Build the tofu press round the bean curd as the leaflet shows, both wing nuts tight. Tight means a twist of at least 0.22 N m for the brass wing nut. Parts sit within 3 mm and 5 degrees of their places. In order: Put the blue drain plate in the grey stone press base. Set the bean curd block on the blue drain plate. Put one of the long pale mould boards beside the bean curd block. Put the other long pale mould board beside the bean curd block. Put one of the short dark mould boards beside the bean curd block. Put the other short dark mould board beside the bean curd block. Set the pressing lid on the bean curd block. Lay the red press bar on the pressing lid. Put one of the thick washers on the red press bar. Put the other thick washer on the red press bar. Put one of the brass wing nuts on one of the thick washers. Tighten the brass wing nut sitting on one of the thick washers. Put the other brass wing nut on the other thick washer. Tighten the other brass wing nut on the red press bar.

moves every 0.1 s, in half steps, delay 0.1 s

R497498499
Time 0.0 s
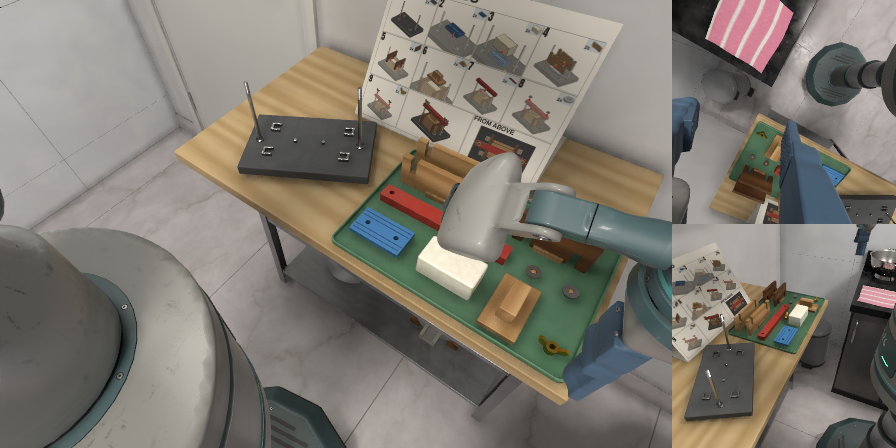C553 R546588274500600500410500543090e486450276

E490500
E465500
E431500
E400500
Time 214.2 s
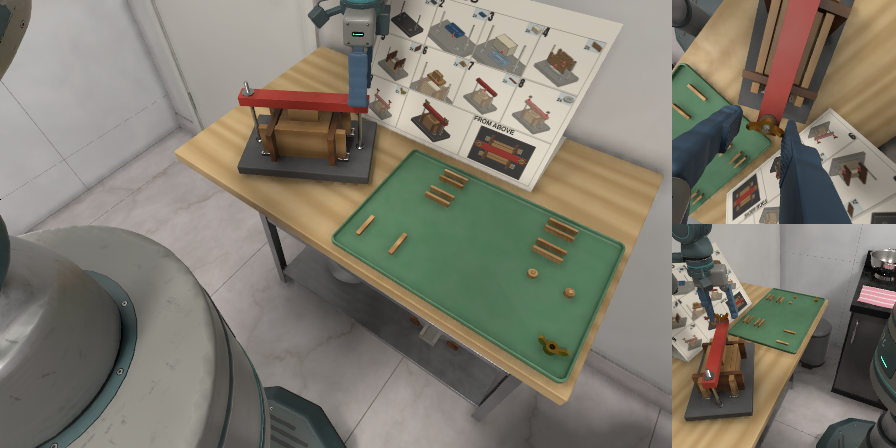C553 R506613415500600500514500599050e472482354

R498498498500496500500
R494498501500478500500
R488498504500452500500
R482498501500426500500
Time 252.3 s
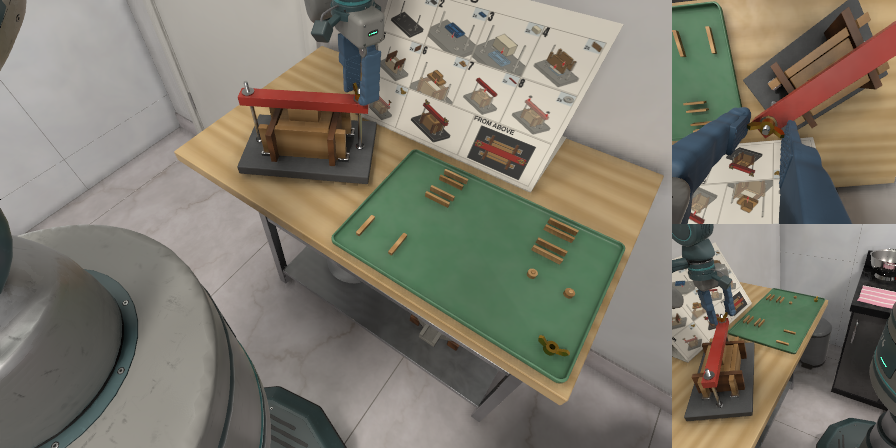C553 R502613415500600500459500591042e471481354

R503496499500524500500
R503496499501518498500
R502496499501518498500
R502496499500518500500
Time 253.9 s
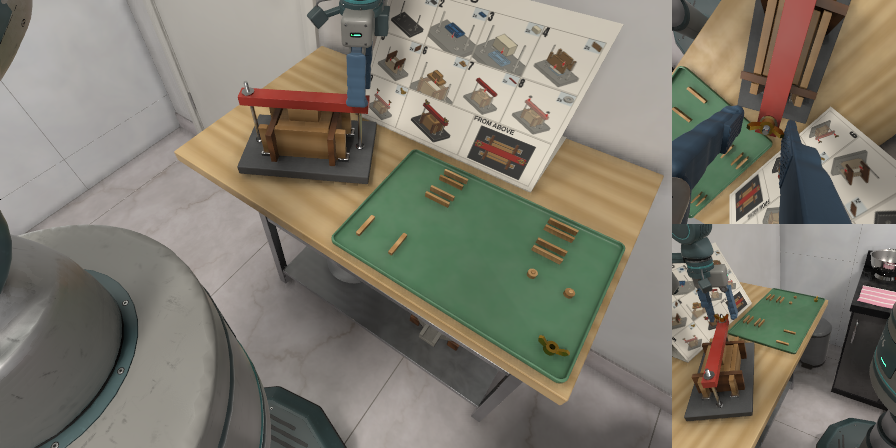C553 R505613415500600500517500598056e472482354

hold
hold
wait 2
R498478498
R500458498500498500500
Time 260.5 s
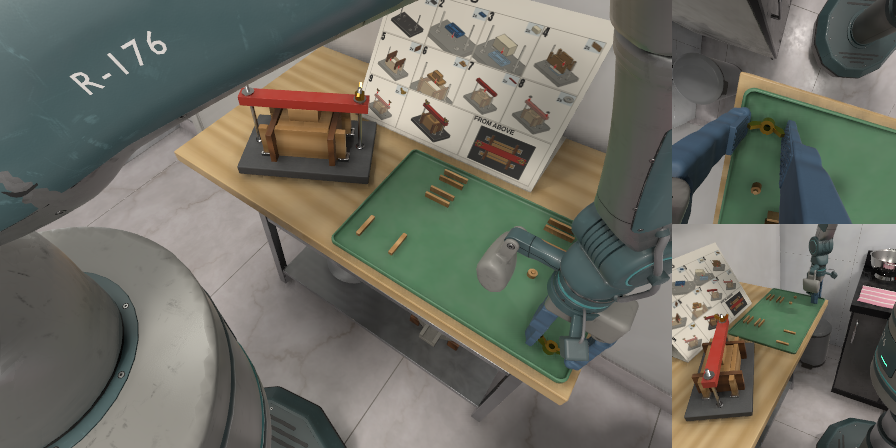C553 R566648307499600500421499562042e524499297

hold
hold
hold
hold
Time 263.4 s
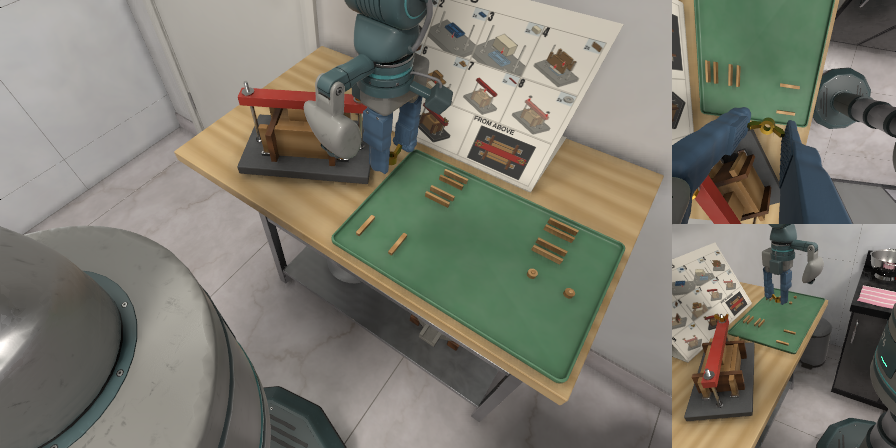C553 R508607363500600500432500426042e476460328

R446478550500462500500
R446480551500464500500
R445484550501464502500
R443488550501464502500
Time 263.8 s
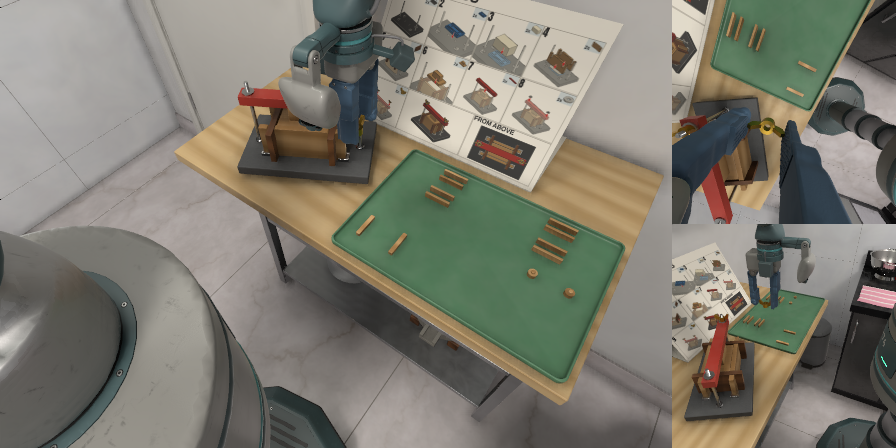C553 R496604374500600499456500410042e468458333

R443492551501464502500
R443494552501464502500
R446494552502464499500
R447496551502464499500
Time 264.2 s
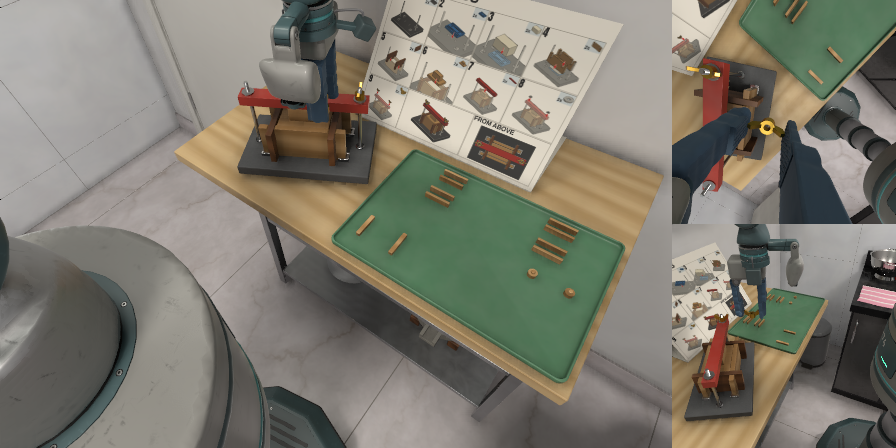C553 R484603386500600499481500402042e460459338

R448498549502464502500
R447502549500464502500
R446502551500464500500
R447502551502464500500
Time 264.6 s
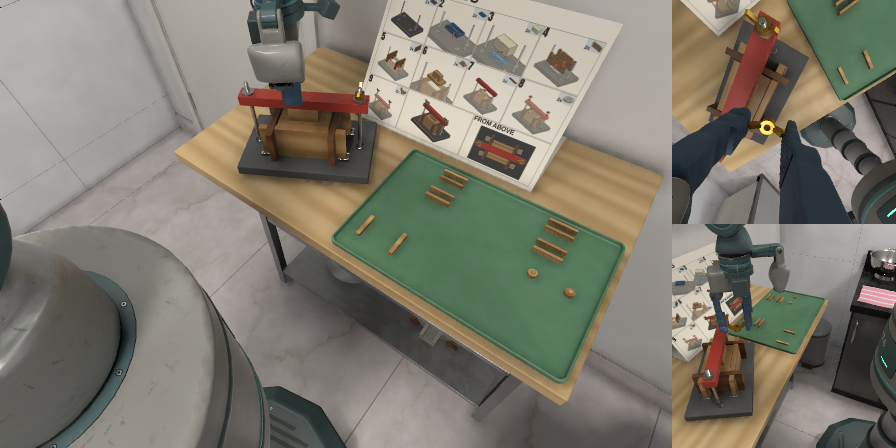C553 R473603397500600499509499400042e454462344

R447500550502464500500
R446500548502464502500
R446500547502464502500
R448500547502464501500
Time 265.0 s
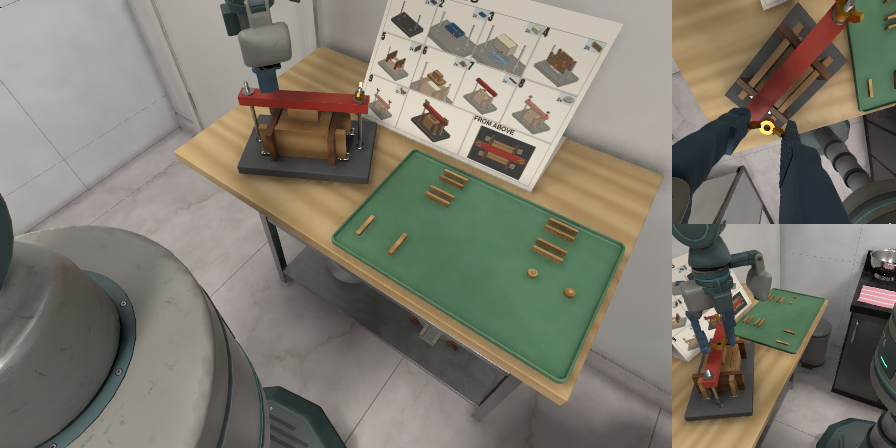C553 R461604408500600500536500407042e448465349

R458498538500470500500
R470498526500480500500
R486498513502490501500
R496498503
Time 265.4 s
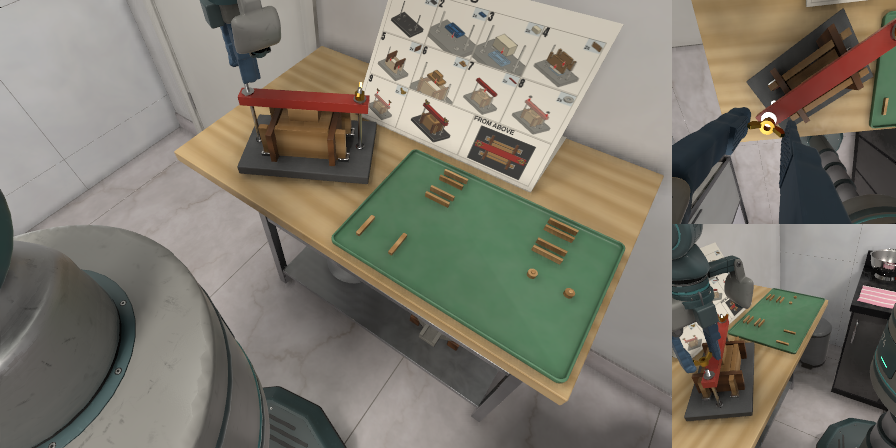C553 R455604414500600499550499414042e444468353

hold
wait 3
R504496498
hold
hold
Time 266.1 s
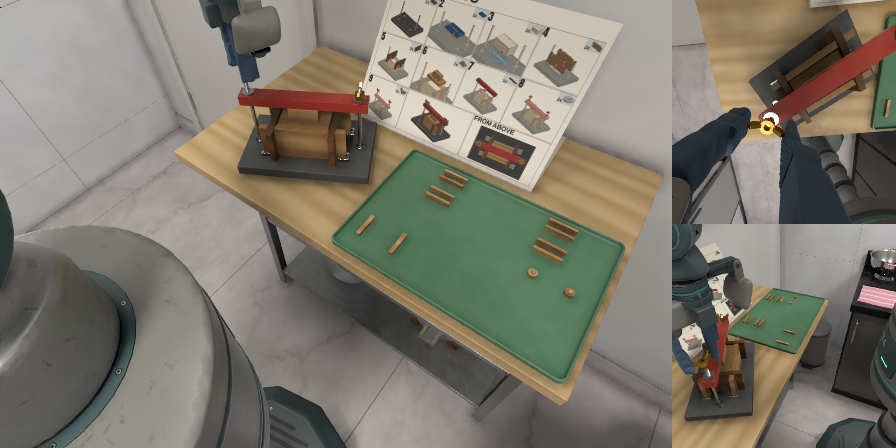C553 R455604415500600500550500414042e444468352

hold
R500498496
R499500495
R497502494
R495504493
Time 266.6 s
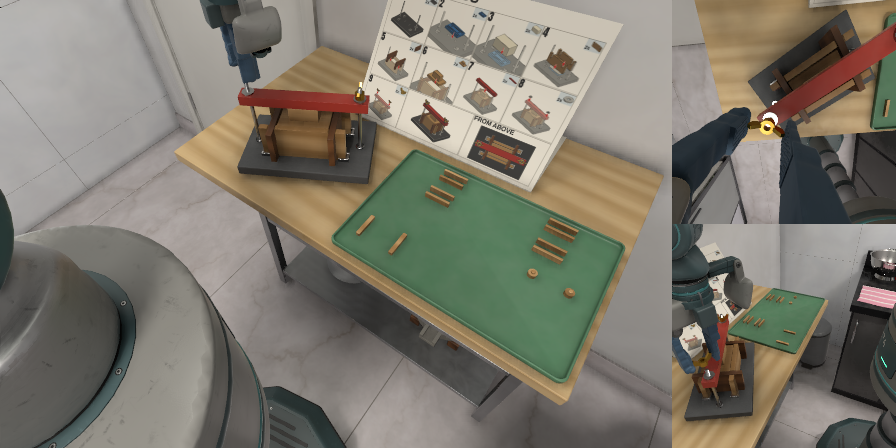C553 R455605414500600500550500414042e444468352

R497504494
R498504496
R499502497
R499500497
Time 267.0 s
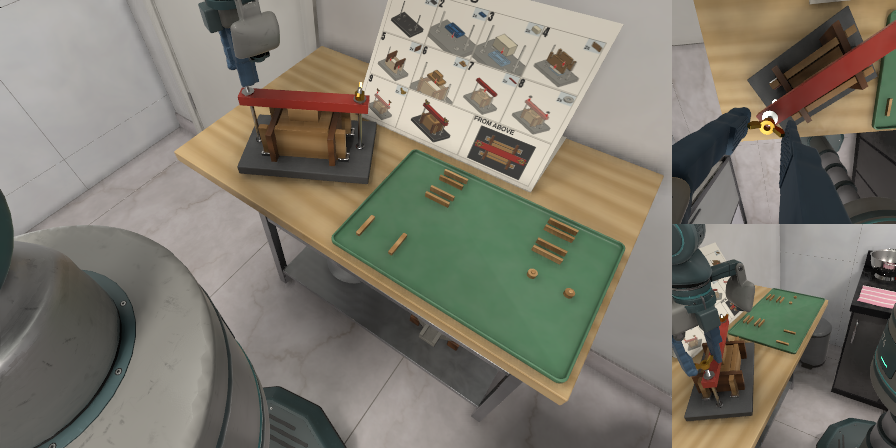C553 R454606414500600500550500414042e444468353

hold
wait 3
R499500497
hold
R500502496
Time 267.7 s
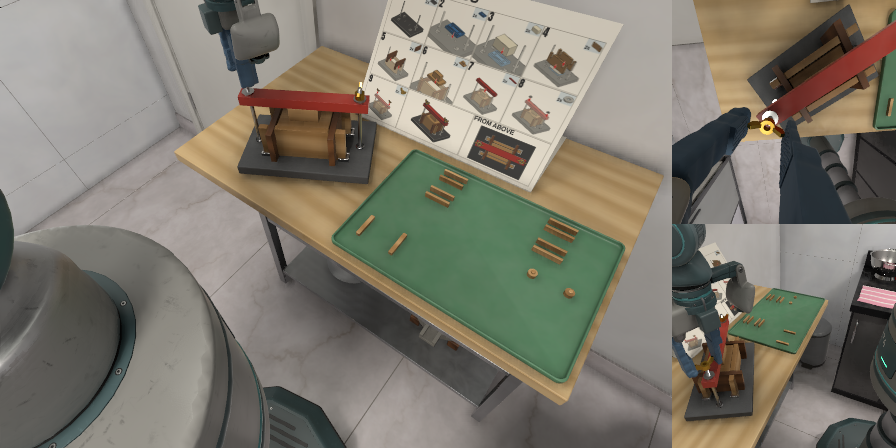C553 R454607414500600500550500414042e443469353

R500502496
R499504497
R501504498
R501502498
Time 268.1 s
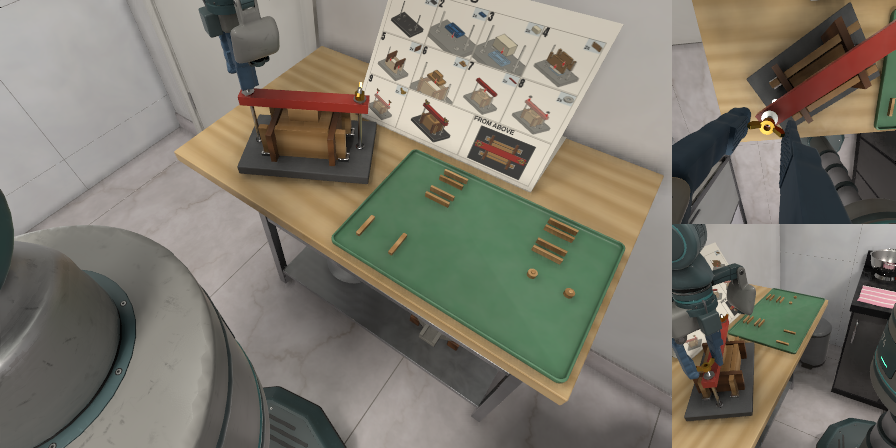C553 R454608413500600500550500414042e444469354

R502502497
R502504497
R499504497
R499502497
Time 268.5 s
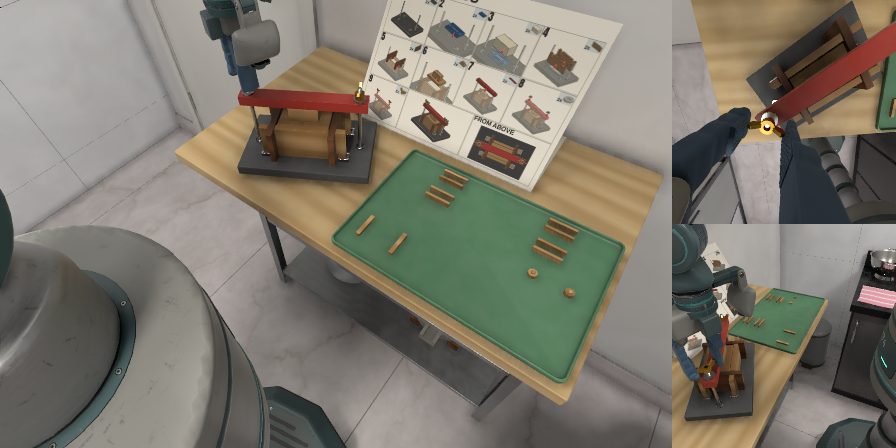C553 R454609414500600500550500414042e444470354

R501502498
R502502497
R502502497
R501502498
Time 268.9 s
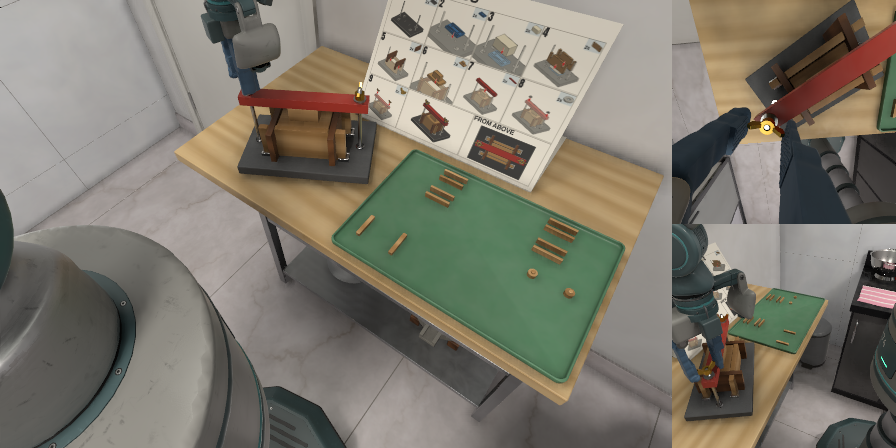C553 R454610414500600500550500414042e444471355

R501504498
R501504498
hold
R502500497
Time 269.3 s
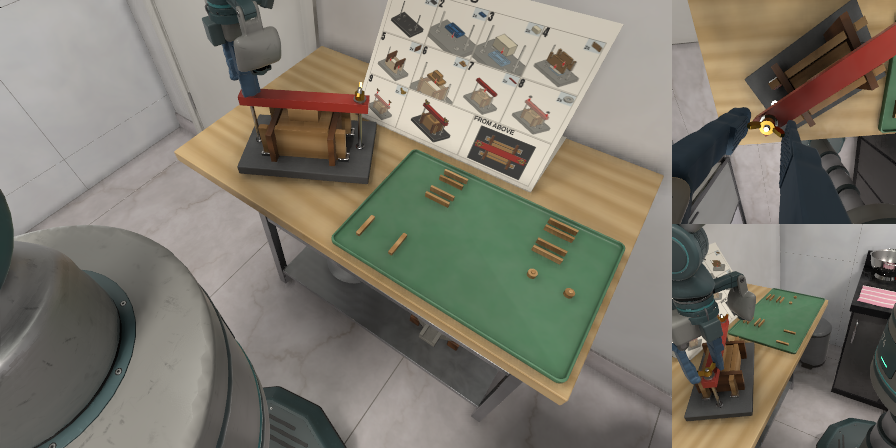C553 R454611414500600500550500414042e444472356

R502496497
hold
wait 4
R502498497500504500500
R500498496500512500500
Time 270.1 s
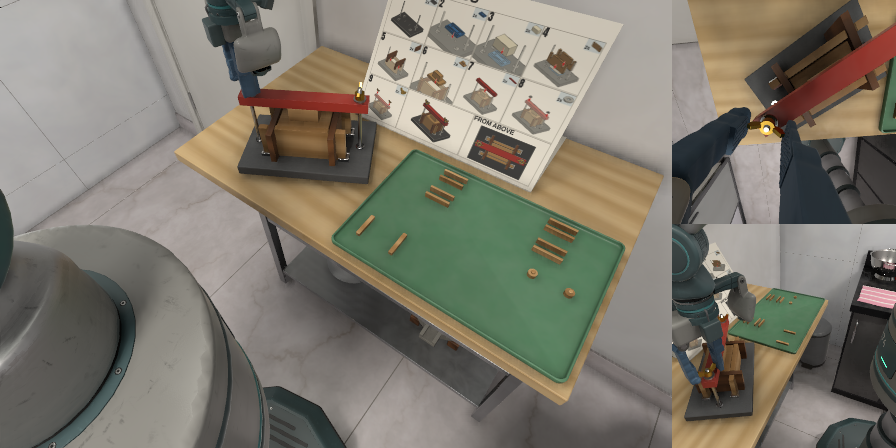C553 R454611414500600500550500413042e444472356

R498500496500520500500
R496500495500530500500
R494500495500536500500
R493500495500538500500
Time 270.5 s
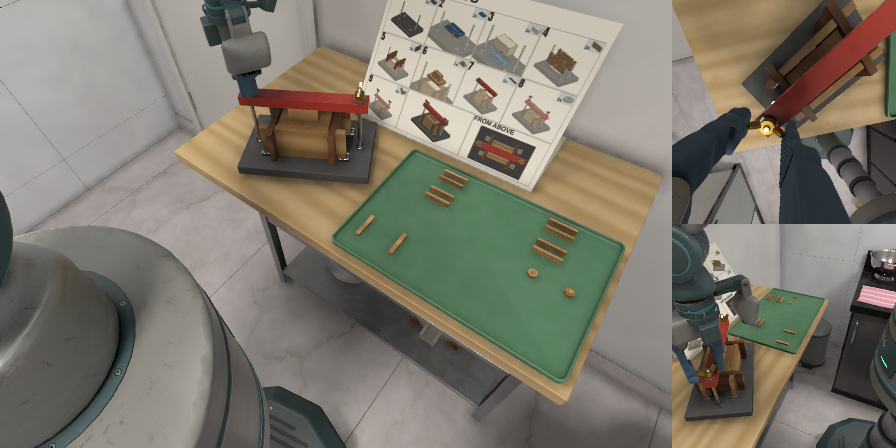C553 R453611413500600500531500405042e443471356

R493500496500538500500
R493500496500538502500
R492500497502538502500
R494500497502538500500
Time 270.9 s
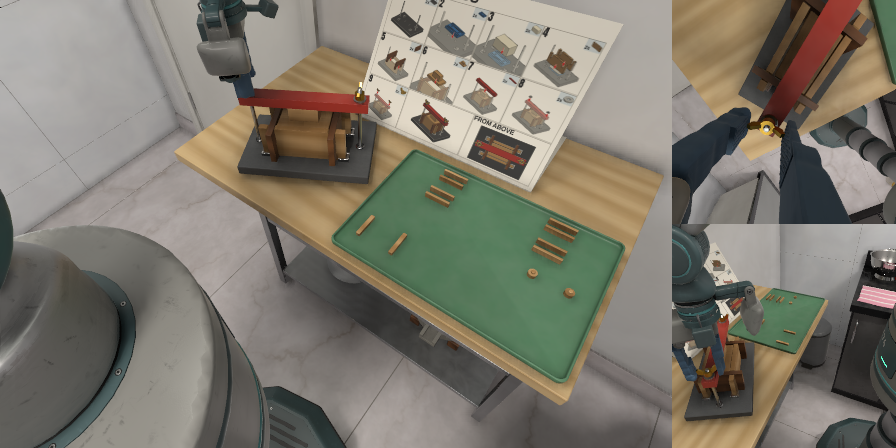C553 R451612413500600500503500400042e442471356

R494498498500538500500
R494498498500538500500
R494498499500538502500
R494498499500538502500
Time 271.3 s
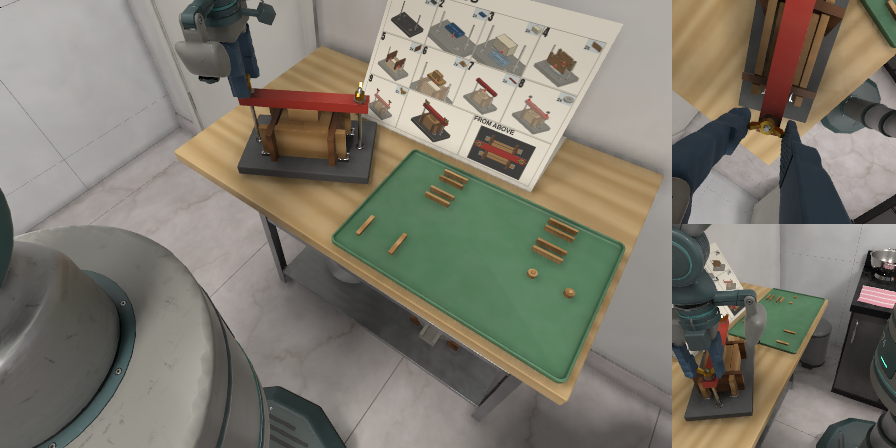C553 R450612413500600500475500403042e442471356

R494498502500538500500
R494500502500538500500
R494500502501536502500
R495498503501536502500
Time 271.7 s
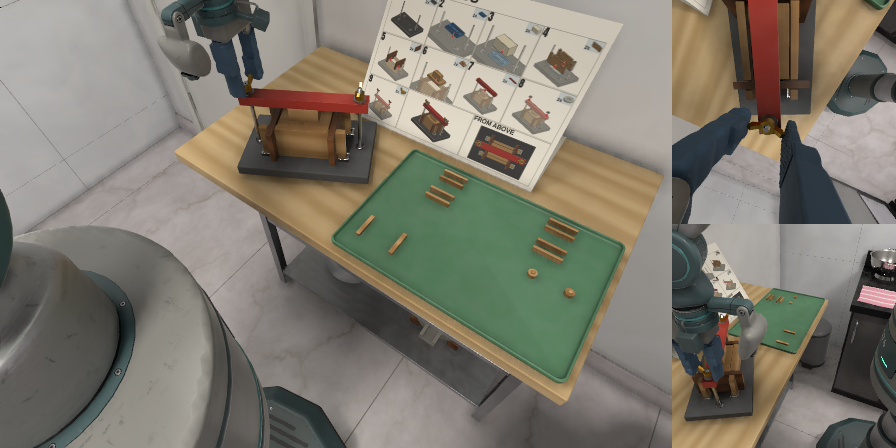C553 R448612414500600500449500414042e441472356

R495498503500538500500
R495500503500538500500
R495500504501536502500
R496498504501536501500
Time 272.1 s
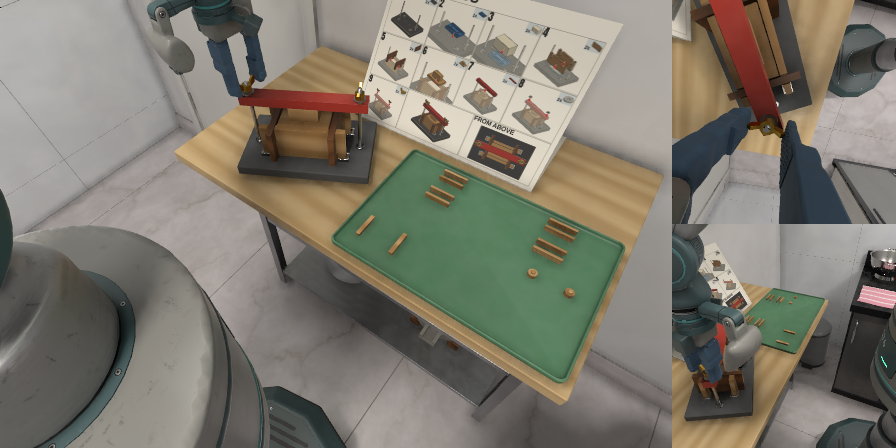C553 R447612415500600500427500432042e440472357

R496498504500538500500
R496500505500538500500
R497500505502536501500
R497498505502536501500
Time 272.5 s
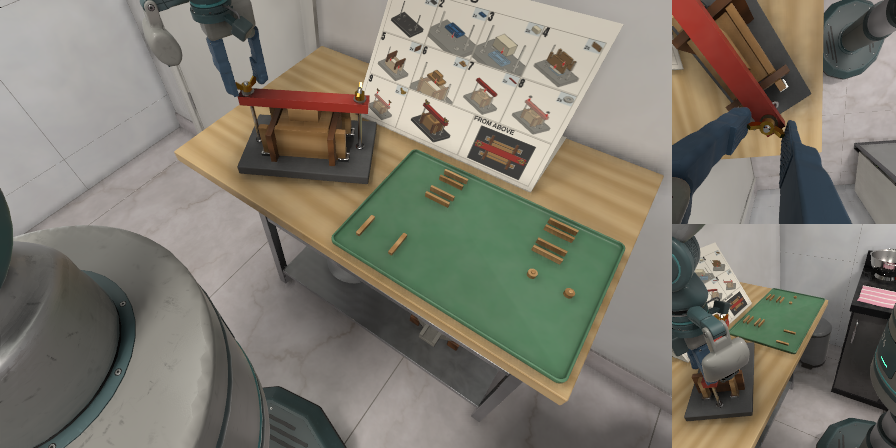C553 R446612416500600499411500455042e440473357

R497498505502536501500
R498498506500536500500
R498500506500538500500
R498498506502538501500
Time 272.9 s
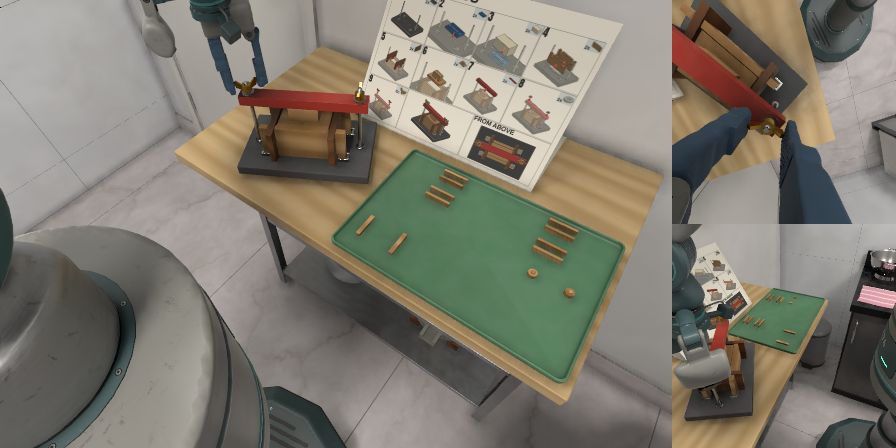C553 R446612418500600499402500482042e439473358

R499498506502536500500
R501498506502536500500
R502498506500536500500
R502498506500536500500
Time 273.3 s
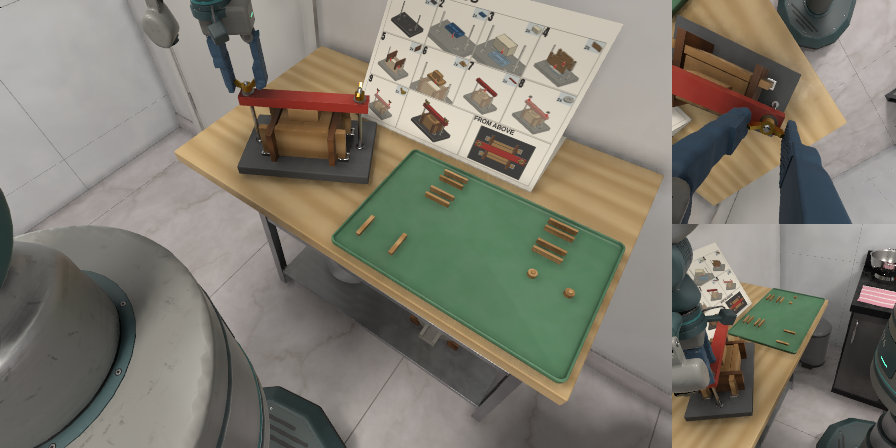C553 R446612419500600499400500510042e439474358

R503498506502538500500
R503498508502538500500
R504500507502536500500
R504498507502536499500
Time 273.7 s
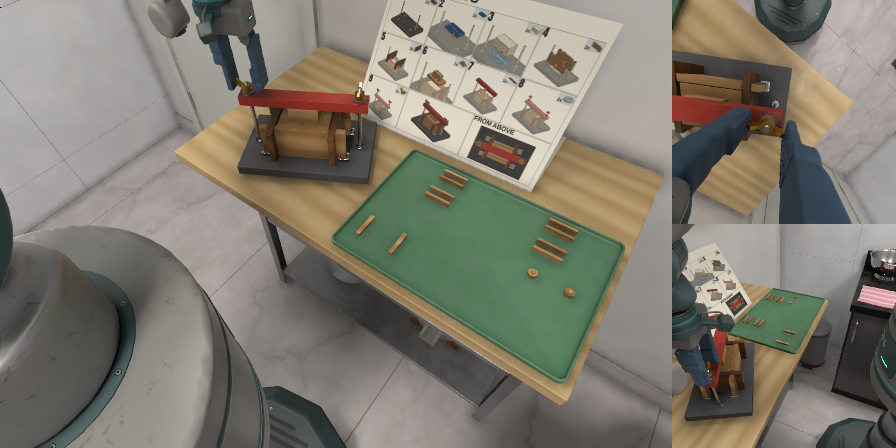C553 R446612421500600499407500538042e439475359

R504498505500536500500
R504498505501536502500
R506498506503538501500
R506498506502538499500
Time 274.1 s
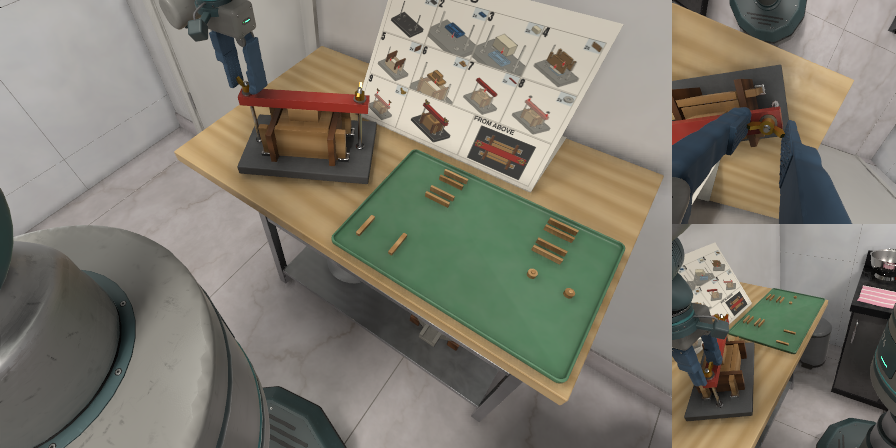C553 R447612422500600500422500562042e440476359

R507498505502536499500
R507498505500536500500
R507498504501538501500
R507498504503538500500
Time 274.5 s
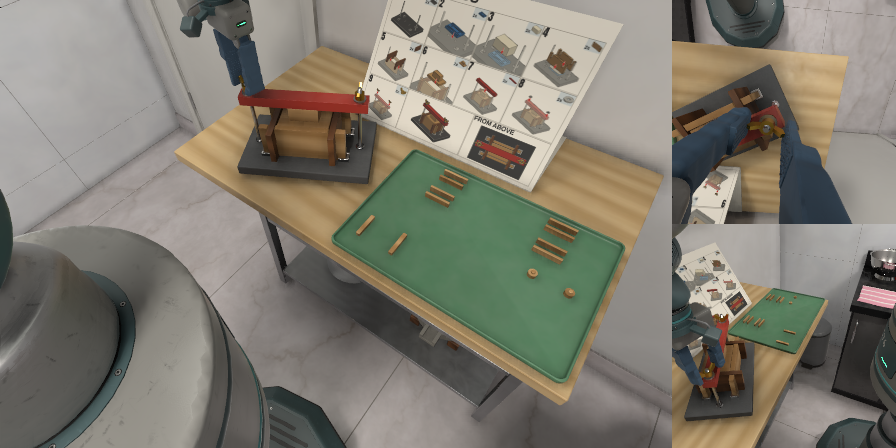C553 R448612423500600499442500582042e441477360

R508498503501536498500
R508498502500536500500
R508498502502538501500
R508498501503538499500
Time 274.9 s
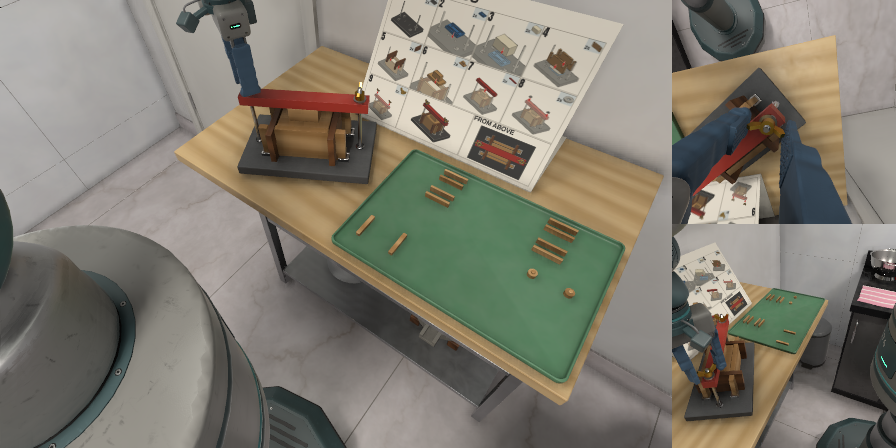C553 R450612424500600499467500594042e442477360

R508498501501536498500
R508498500500536500500
R508498500502538500500
R508500499502538500500
